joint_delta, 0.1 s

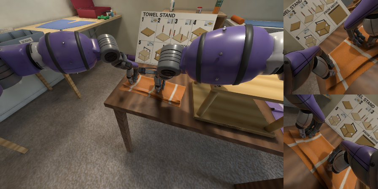R joints 142 12 -111 94 -116 61 -99, 597 68 16, 0 0 -100, 98 22 0, 8, tips 15 35 124, 21 58 125, 4 59 125, -12 59 122. L joints 127 56 -91 104 65 -58 42, 615 203 16, -1 0 -100, -97 23 1, 8, tips 15 -35 124, 21 -58 126, 4 -59 125, -13 -59 122. Torso joints 216. Base. Head 18 45. Camera 218 25 348, 67 22 -71, 31 -95 0

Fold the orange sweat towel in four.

R498499499499499499500501t499500500i501501500m500500500r500500500 L499499499499500501499501t500500500i500499500m500500500r500500500 B500500500
